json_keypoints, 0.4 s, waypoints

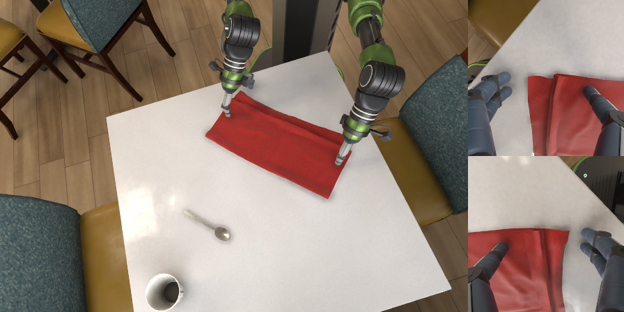R 433 6 17, -4 1 -100, -100 4 4, 103, tips 0 -63 145, 12 57 146, -12 57 147. L 433 360 18, -5 1 -100, 100 -4 -5, 102, tips 0 62 145, 12 -57 147, -12 -57 146. Camera 885 342 879, -29 -27 -92, -48 87 -10
{"right": {"points": [437.4, 4.9, 136.8, 493.8, 3.2, 14.5, 371.4, 7.9, 19.3], "thumb": [0.0, -62.6, 144.6], "index": [11.5, 57.0, 146.4], "middle": [-11.5, 57.1, 146.8]}, "left": {"points": [438.1, 359.2, 137.5, 493.5, 357.4, 14.8, 371.8, 362.7, 20.4], "thumb": [0.0, 62.4, 144.8], "index": [11.5, -56.7, 146.7], "middle": [-11.5, -56.6, 146.5]}}

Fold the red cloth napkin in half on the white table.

{"right": {"points": [437.1, 4.6, 183.0, 486.4, 2.8, 59.9, 373.9, 7.1, 66.5], "thumb": [0.0, -53.8, 146.3], "index": [11.5, 57.6, 146.9], "middle": [-11.5, 57.0, 146.9]}, "left": {"points": [437.5, 359.3, 183.2, 486.0, 357.6, 59.9, 373.5, 362.5, 67.1], "thumb": [0.0, 53.7, 146.4], "index": [11.5, -57.1, 146.7], "middle": [-11.5, -57.2, 147.0]}}
